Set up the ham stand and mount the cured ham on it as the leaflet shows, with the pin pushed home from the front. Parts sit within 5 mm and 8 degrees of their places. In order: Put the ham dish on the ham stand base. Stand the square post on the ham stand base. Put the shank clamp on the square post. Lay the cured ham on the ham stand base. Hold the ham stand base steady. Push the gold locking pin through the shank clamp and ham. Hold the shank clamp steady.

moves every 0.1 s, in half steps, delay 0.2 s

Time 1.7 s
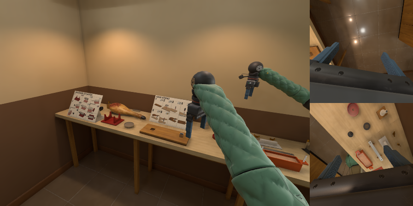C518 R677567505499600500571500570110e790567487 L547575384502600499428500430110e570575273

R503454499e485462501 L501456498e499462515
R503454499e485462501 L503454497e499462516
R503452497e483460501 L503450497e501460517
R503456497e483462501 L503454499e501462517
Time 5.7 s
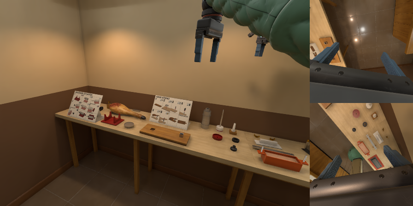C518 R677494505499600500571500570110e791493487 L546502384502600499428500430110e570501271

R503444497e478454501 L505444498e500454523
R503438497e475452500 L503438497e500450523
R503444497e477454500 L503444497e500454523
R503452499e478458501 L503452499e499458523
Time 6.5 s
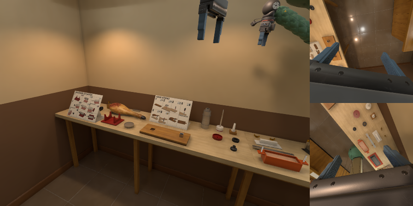C518 R677476505499600500571500570110e791475487 L547484384502600499428500430110e570483272

L503498499
hold
hold
R511508493498508499500e492494499 L506504508500490500500e503490522
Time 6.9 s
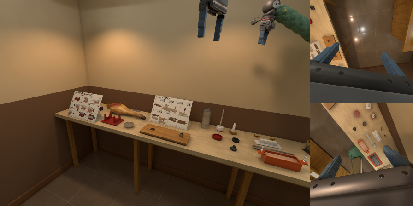C518 R677475505499600500571500570110e791473487 L546483384502600499428500430110e570481271

R518522489497518497500e506486496 L509514522500480500500e506476525
R526534486495528496500e518478491 L514524534502472501500e509468530
R530544481493534496500e521474488 L516530541503468499500e510464533
R530548479492536493500e521472488 L514534545501466498500e511468542
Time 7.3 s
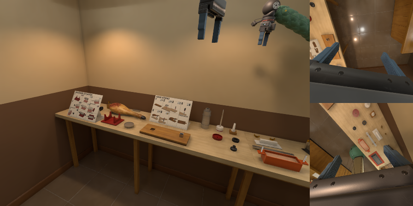C518 R678477504501600499576500565110e794472486 L547485387502600499433500425110e570479272

R529548478492536493500e517472489 L513536549501464498500e506486551
R527550477492536491500e508488494 L509538547503464499500
R527552477492538491500e508510503 L508538545503464499500
R527550476492538491500e506518506 L509534543501464498500
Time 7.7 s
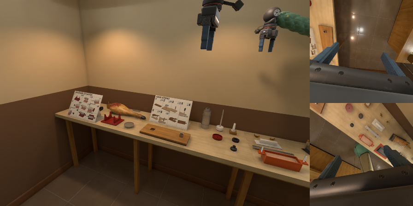C518 R684488500504600493590499544110e803465483 L550492397503600500454501411110e572472276

R530548474493536489500 L510534544501464498500
R531550472494538487500 L515534543503462499500
R530550474496536488500 L514534541503464499500
R530550474496536488500 L512534540501464498500
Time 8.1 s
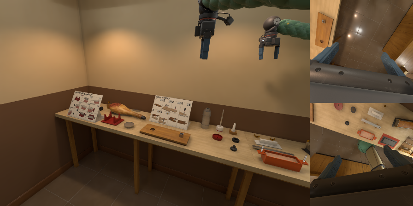C518 R690500495509599486598494518110e809468483 L551501407504600501480502402110e572473283

R531552477496536488500e502516505 L510536544501464496500
R529550478496536486500e501512504 L509534541501464496500
R529548478496536486500e501514504 L509534541501464498500
R529548478496536486500e501514504 L509534541501464498500
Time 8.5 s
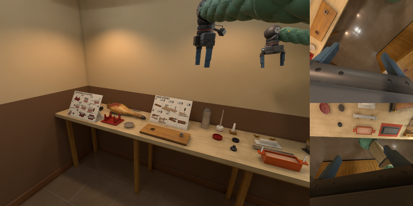C518 R696512491513597480598485491110e815472484 L554509417505600503507503400110e572476291

R529546476497536484500 L511534542501464498500
R529546476498534482500 L512534544501464498500
R532550475498536482500 L510538544501464496500
R529550476499534483500 L509538543501466496500e512516565
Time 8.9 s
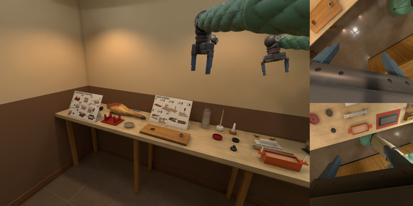C518 R702522487517595474590474466110e819475483 L556517427506600505533502406110e573477299

R527548476499534483500 L508534539501466498500
R526548473499534483500 L507528534501470498500
R528548474500534481500 L506522525501478498500
R526550473499534478500 L504510514501488498500
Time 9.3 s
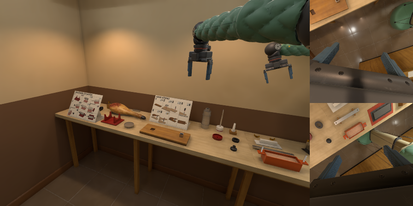C518 R709534482522592468575463445110e823479484 L557525437507600506556501417110e575479307

R524550474501534479500 L500502500
R525548477501534479500
R527548477501534479500
R529550478501532479500
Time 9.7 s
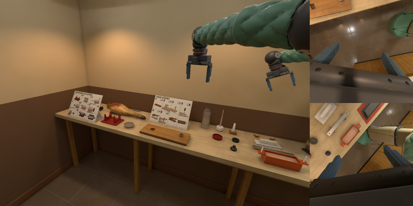C518 R714545478526588461552453429110e826483484 L558528442508599507565500424110e575481311

R529550476501532477500
R527548476503530478500
R527548476503530478500e487510506
R527546477504530476500e483506507
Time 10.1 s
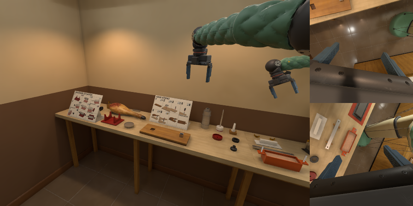C518 R720556473530584455526447419110e829487484 L558528441507599507565501424110e575481311

R526546479502530475500
R529548478503530473500e492534510
R529548478505530474500e492540510
R529548478505528474500e489526509
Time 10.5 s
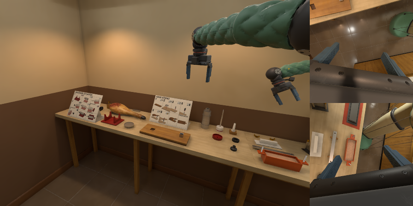C518 R726567469534579450498447415110e830489484 L558528441507599507565500424110e575481311

R527550476505528474500e489528509
R528550474505528474500e489538509
R528550474505528472500e489532509
R527548476505526472500
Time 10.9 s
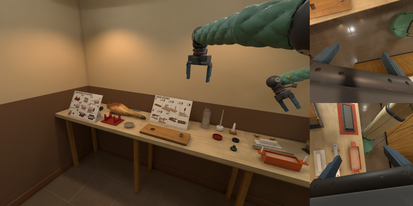C518 R732578465537574444470453417110e832497485 L558528441507599507565500424110e575481311

R527550476507526473500e485528507
R529550476507526473500e487538506
R529550478506524470500e487534508
R529548478506524470500e482530509
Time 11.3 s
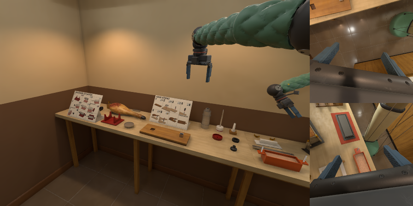C518 R738589460540568439445465424110e834503485 L558529441507599507565500424110e575481311

R527550476508524471500e478524509 L501498496
R527548477508522471500e480530508
R524544479508522471500e485538507
R519534481506518477500e485534506
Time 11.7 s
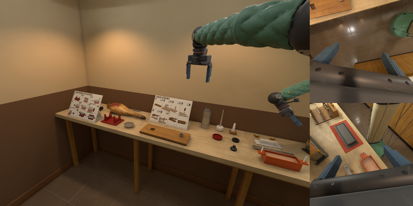C518 R744600456543562435426482435110e834510485 L558529441507599507565500424110e575481311

R515522486503512484500
R509514492503506491500
hold
hold
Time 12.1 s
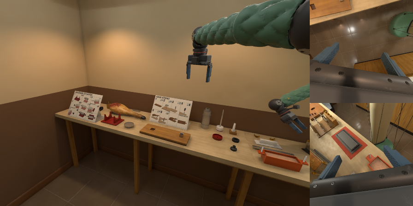C518 R748608452545557431417499445110e835515485 L558529441507599507565500424110e575480311

hold
hold
R501496496
R502494494 L501494492
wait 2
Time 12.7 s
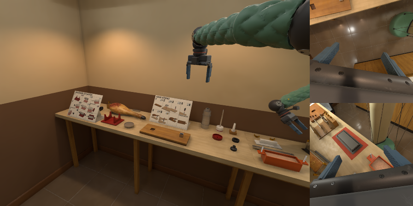C518 R748609452545557431416500445110e835515485 L558529441508599507565500424110e575480311

R499496496
hold
hold
hold
B501501500
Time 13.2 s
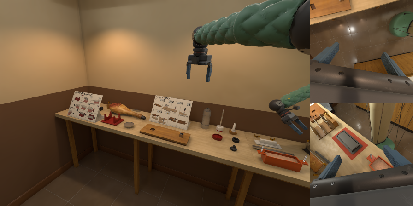C518 R748608452545557431416500445110e835515485 L558528441508599507565500424110e575480311

B503502499
B504502499
B505503499
B506504498
